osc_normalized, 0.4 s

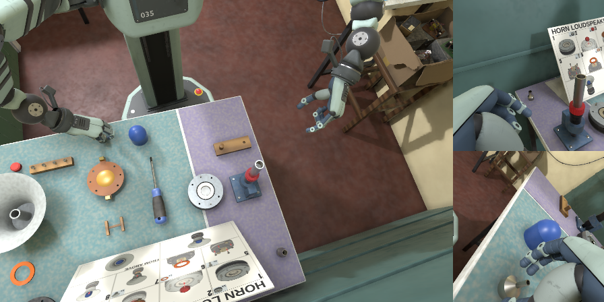R 299 -270 32, 0 0 -100, 34 94 0, 40, tips 13 14 105, 20 66 105, 5 66 105, -9 34 55. L 525 234 228, -9 -66 -75, -99 14 0, 36, tips 13 -6 104, 13 -72 105, 5 -37 62, -8 -34 55. Base. Camera 713 -121 807, -28 22 -93, 38 92 10

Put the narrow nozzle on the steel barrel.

[-0.002, 0.001, -0.060, 0.000, 0.000, 0.000, 0.01, 0.000, -0.009, -0.006, 0.000, 0.000, 0.000, 0.000, 0.000, 0.000, 0.000, 0.000, 0.007, 0.000, 0.000, 0.000, 0.000, 0.000, 0.000, 0.12, 0.000, 0.000, 0.000, 0.000, 0.000, 0.000, 0.000, 0.000, 0.000, 0.000, 0.000, 0.000, 0.000, 0.000, 0.000]
